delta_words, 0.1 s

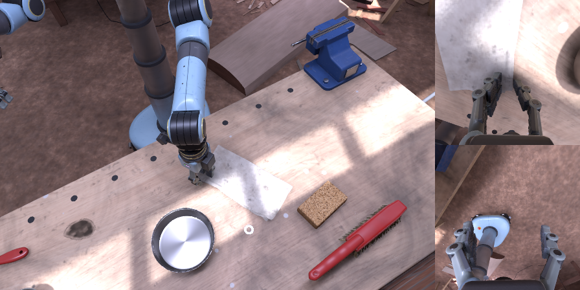R -753 646 603, 0 100 0, -96 0 28, 104. L -109 735 361, 1 100 0, -53 0 -85, 24. Camera 1626, -8 85 53, 100 9 0

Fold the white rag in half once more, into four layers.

R right 0 L down 2 near 1 tipaway 3 tipright 2 open 1
